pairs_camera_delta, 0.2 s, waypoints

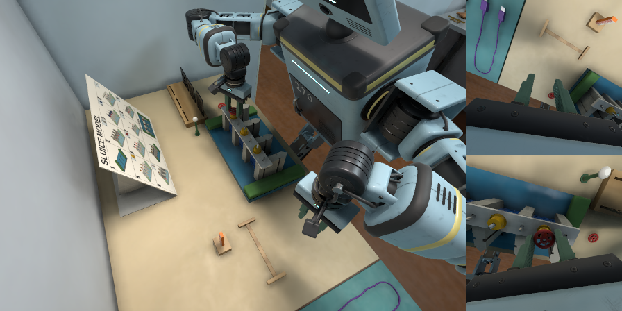R 1 -166 889, -2 61 79, -79 -49 36, 37. L 177 148 551, -1 61 80, -66 -60 45, 36. Base. Camera 757, 1 -61 -79

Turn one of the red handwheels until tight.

R: position x=+1 y=+0 z=+0 rotation rx=-0.5 ry=+30.7 rz=+39.9 grip=-3 | L: position x=+0 y=+0 z=+0 rotation rx=-0.1 ry=-0.5 rz=+0.3 | base forward=-1 left=+0 turn_left=+0.0
